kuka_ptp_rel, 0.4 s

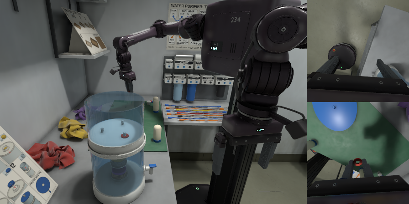R joints 42 89 -59 100 -84 -3 -90, 317 -496 987, -17 -3 -98, 19 -98 0, 25. L joints 124 66 -135 123 -72 4 -147, 383 298 1048, 0 0 -100, 94 -33 0, 110. Torso joints 856. Base. Camera 726 469 1322, -48 -80 -36, -86 50 3

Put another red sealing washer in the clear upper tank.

R: PTP_REL {A1 8.22, A2 -1.91, A3 -7.36, A4 -0.05, A5 -1.15, A6 -0.78, A7 0.83}
R: GRIP(18.9)
L: PTP_REL {A1 -0.55, A2 -0.15, A3 -0.24, A4 -0.20, A5 0.59, A6 -0.44, A7 -0.09}
SET_torso({t1 3.8})
